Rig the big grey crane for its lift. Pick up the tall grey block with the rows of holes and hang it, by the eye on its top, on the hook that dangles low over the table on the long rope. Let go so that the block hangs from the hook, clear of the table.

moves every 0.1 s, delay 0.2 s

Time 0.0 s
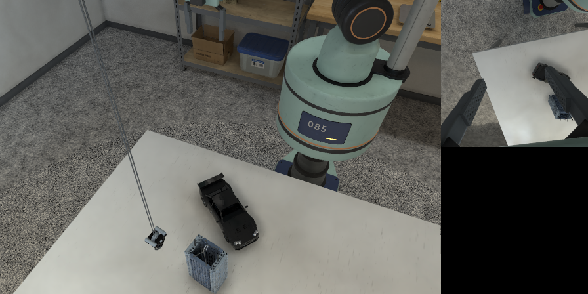C548 R489613448500600499592500461080e566500454

hold
R500500499
R500502497500501499500
R499504493
R498507489501503497500
R496509483501504496500
R495512478502505495500
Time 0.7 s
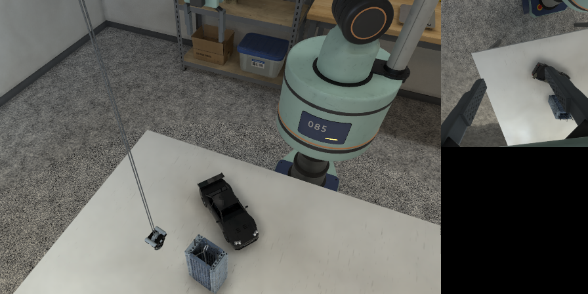C548 R488614446501600500592499460080e565501453

R494515472502506494500
R494518469502507493500
R494521464502508492500
R493522461502509491500
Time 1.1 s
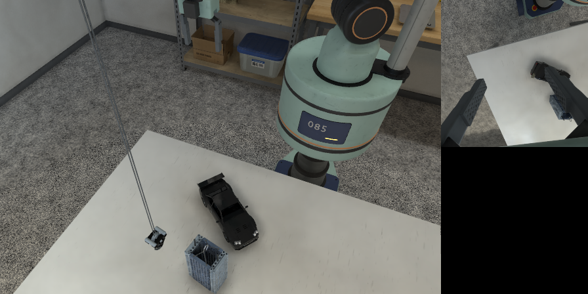C548 R487619438507600502589494454080e557503451

R493524457503509490500
R493524454503510489500
R493525451503511488500
R492526448503512487500
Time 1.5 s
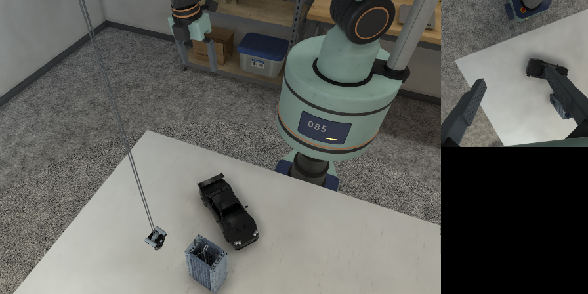C548 R485626425518598503583487445080e544508445

R493527447504513487500
R493529446504514486500
R494530446504514486500
R494530446504515485500
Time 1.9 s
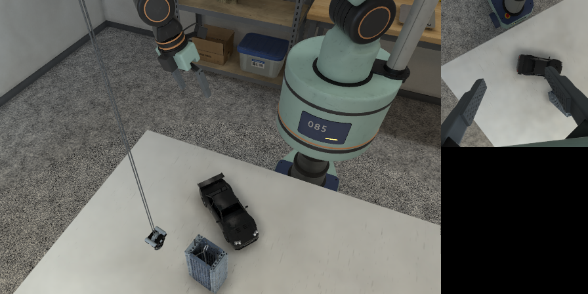C548 R482634409532595504572479434080e530518436

R495529446504515485500
R495527446504515484500
R496526447504515484500
R496526448504516484500
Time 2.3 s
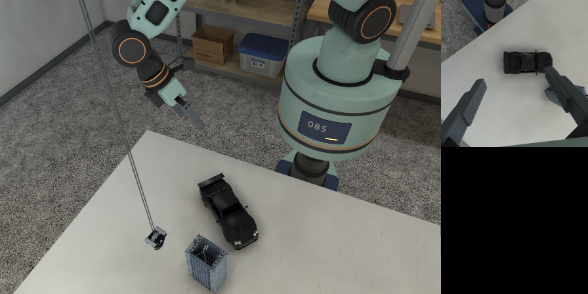C548 R481643392548588502556472422080e517533426

R498526449504516483500
R499526450504517483500
R499525452504517483500
R499523454504517483500
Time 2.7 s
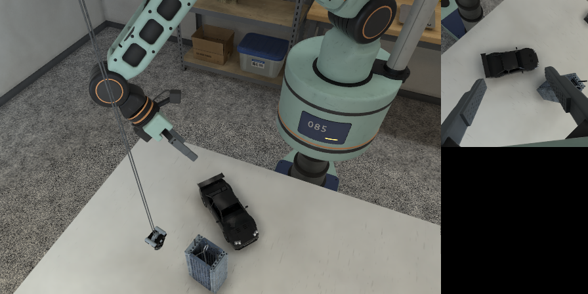C548 R480652375563578497536467413080e507551417

R499522457504516483500
R500522459505516483500
R501522461505516483500
R502521463505516484500
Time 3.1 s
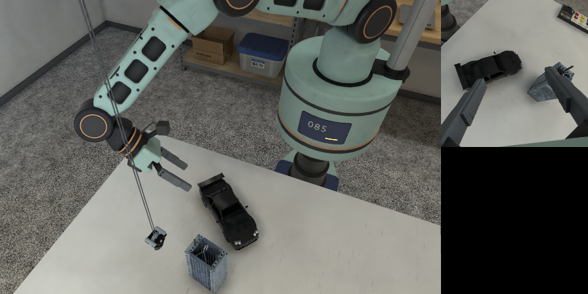C548 R479659361575565488513468406080e501570411

R503520466504516484500
R504518468504516484500
R504517471504516484500
R504515473504515485500
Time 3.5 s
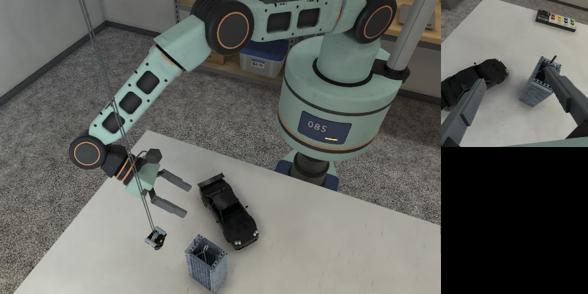C548 R480665350583552478492473404080e498588408

R504513476504515485500
R505512478503514486500
R505511481503513487500
R505511482503513487500
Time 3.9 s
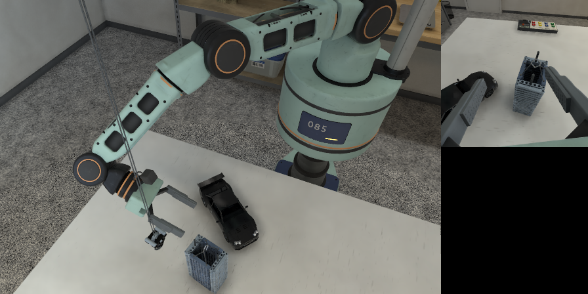C548 R481670342586539467472480406080e498601408

R505510485503512488500
R505509487503511488500
R505507489503510490500
R504506491503510490500
